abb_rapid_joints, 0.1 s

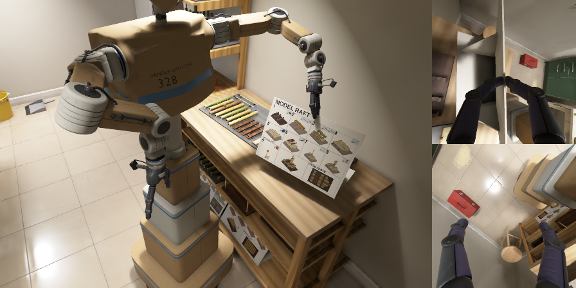R joints 101 37 -126 129 -65 -11 61, 278 -283 278, 0 -7 -100, -44 90 -6, 126, tips 0 -74 146, 0 74 147. L joints 102 74 -117 91 -40 20 -150, 457 423 359, 42 -44 -80, 0 -88 48, 0, tips 0 6 145, 0 -6 146. Torso joints 736. Base. Camera 867 -650 1010, -54 59 -60, 74 68 1
T_ROB_R: MoveAbsJ [101.4,36.9,-126.5,128.6,-64.7,-10.7,60.8], vmax, fine, tool0;
T_ROB_R: g_MoveTo 126.1;
T_ROB_R: Set_thumb [0.0,-74.4,146.1];
T_ROB_R: Set_index [0.0,73.7,146.7];
T_ROB_L: MoveAbsJ [102.2,74.4,-117.4,90.6,-40.3,20.3,-150.2], vmax, fine, tool0;
T_ROB_L: g_MoveTo 0.0;
T_ROB_L: Set_thumb [0.0,6.2,145.4];
T_ROB_L: Set_index [0.0,-6.4,145.6];
Set_torso [736.5];
Set_base [0.0,0.0,0.0];

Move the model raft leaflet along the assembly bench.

T_ROB_R: MoveAbsJ [101.1,36.8,-126.6,128.3,-64.5,-11.0,60.5], vmax, fine, tool0;
T_ROB_R: Set_index [0.0,73.6,146.8];
T_ROB_L: MoveAbsJ [102.4,73.7,-118.7,93.6,-37.0,14.6,-142.6], vmax, fine, tool0;
T_ROB_L: Set_thumb [0.0,-23.3,125.6];
T_ROB_L: Set_index [0.0,32.6,115.9];
Set_torso [738.6];
Set_base [0.2,0.0,0.0];
